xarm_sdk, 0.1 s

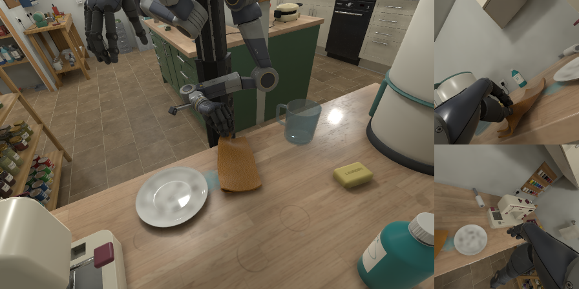R 518 62 366, 0 0 -100, 100 0 0, 96, tips 15 -12 123, 21 106 124, 4 106 125, -13 107 122, -28 104 102. L 396 216 56, 43 62 -65, -38 -53 -76, 0, tips 14 -38 125, 22 -53 126, 9 -55 128, -11 -43 119, -28 -49 109. Camera 917 421 487, -70 -31 -65, -33 94 -10
right.set_servo_cartesian([517.6, 62.3, 365.5, -179.9, 0.1, 90.0])
right.set_gripper_position(850)
right.move_thumb(14.9, -12.0, 123.1)
right.move_index(21.1, 105.6, 124.2)
right.move_middle(3.9, 106.3, 125.3)
right.move_ring(-12.6, 106.7, 121.6)
right.move_little(-28.2, 104.4, 102.2)
left.set_servo_cartesian([396.0, 215.6, 56.0, -130.5, 0.4, -35.2])
left.set_gripper_position(4)
left.move_thumb(13.8, -38.4, 125.4)
left.move_index(21.6, -52.7, 126.1)
left.move_middle(8.8, -54.8, 128.0)
left.move_ring(-11.0, -42.5, 119.3)
left.move_little(-28.1, -49.3, 109.4)

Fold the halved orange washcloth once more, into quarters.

right.set_servo_cartesian([517.6, 62.2, 365.6, -179.9, 0.1, 90.0])
left.set_servo_cartesian([379.2, 192.3, 41.1, -130.3, 0.3, -35.4])
left.set_gripper_position(0)
left.move_thumb(20.7, -82.6, 100.3)
left.move_index(18.7, -29.3, 114.2)
left.move_middle(4.7, -37.5, 119.3)
left.move_ring(-11.0, -42.4, 119.3)
left.move_little(-28.0, -49.6, 109.4)
